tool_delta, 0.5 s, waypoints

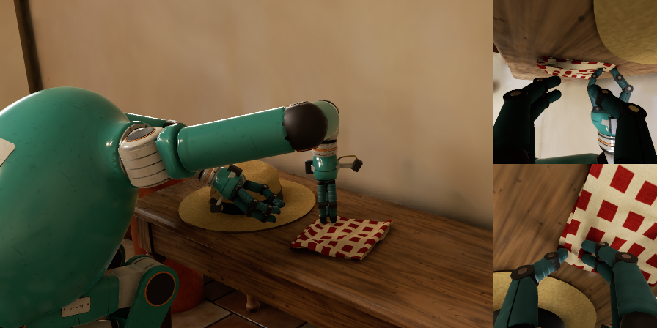R 129 764 1742, 0 100 -5, -8 -5 -100, 19, tips 0 -19 145, 12 18 146, -12 18 146. L 6 715 1687, 84 50 -23, 27 0 96, 40, tips 0 29 146, 12 -28 147, -12 -28 147. Camera 1243, -3 34 94, 100 8 0

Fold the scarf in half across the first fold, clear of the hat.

R500500501501500500502t500498501i500500501m500500500 L500500500500501501499t500500500i500501500m500500500
